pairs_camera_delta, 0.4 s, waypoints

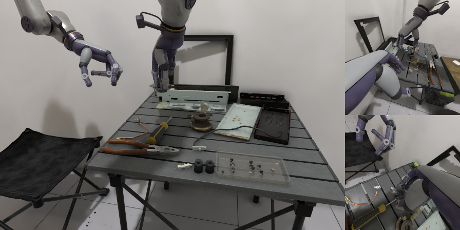R -30 -86 692, 2 98 22, -27 -20 94, 41, tips 17 24 137, 25 82 138, 6 82 138, -11 28 70. L -217 -103 719, 19 95 -23, -95 13 -28, 56, tips 16 -16 137, 26 -88 138, 5 -88 138, -11 -31 88. Camera 320, -1 -91 -40

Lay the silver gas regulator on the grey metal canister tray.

R: position x=+88 y=+24 z=-31 rotation rx=-9.5 ry=+24.7 rz=+4.4 grip=-15 thumb thumb_x=+3 thumb_y=+35 thumb_z=-12 index index_x=-1 index_y=-19 index_z=-5 middle middle_x=+0 middle_y=-18 middle_z=-6 ring ring_x=+0 ring_y=+0 ring_z=+0 | L: grip=+1 thumb thumb_x=+0 thumb_y=+0 thumb_z=+1 index index_x=+0 index_y=+0 index_z=+0 ring ring_x=+0 ring_y=+0 ring_z=-1
